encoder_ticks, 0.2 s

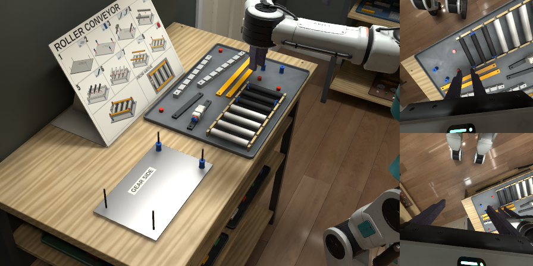R joints 116 4 -91 75 115 -98 72, 439 33 1102, 0 0 -100, 0 100 0, 128. L joints 92 48 -97 91 92 -85 57, 504 270 901, 0 0 -100, -24 97 0, 26. Torso joints 355. Base. Camera -530 1118 1732, 65 -41 -64, -51 -86 4
3364,2094,1013,2896,3351,938,2867,128,3100,2593,943,3082,3091,1081,2693,26,355,0,0,2048

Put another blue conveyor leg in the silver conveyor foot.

3364,2093,1014,2895,3352,937,2866,128,3085,2479,947,2973,3094,1094,2710,26,355,0,0,2048
